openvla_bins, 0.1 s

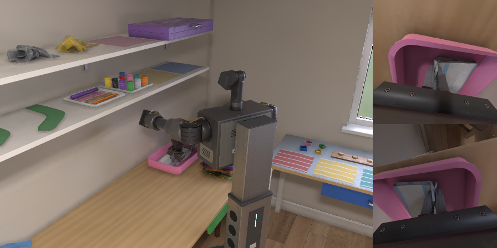R 39 186 2469, -32 87 37, 83 44 -33, 7. L -83 266 2269, -17 77 61, -83 -44 33, 7. Base. Camera 1152, 2 -92 -38

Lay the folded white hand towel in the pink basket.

129 128 127 129 127 129 69 129 128 127 128 128 128 69 128 128 128
